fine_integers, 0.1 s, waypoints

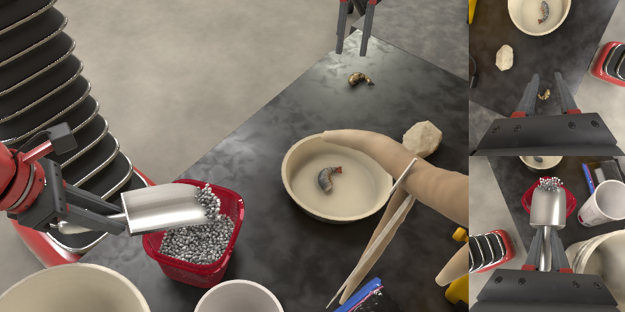R 659 -203 169, 27 50 -82, 88 -48 -1, 17. L 683 354 143, 23 -29 -93, -89 -44 -8, 33. Camera 1015 -346 732, -42 46 -78, 74 67 0
65894,-20304,16926,-23585,-13886,-7263,1658,68272,35380,14297,25135,-15833,5392,3314

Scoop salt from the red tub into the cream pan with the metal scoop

65266,-21627,17041,-21241,-12482,-10304,39,68268,35438,14245,25138,-15833,5392,3314
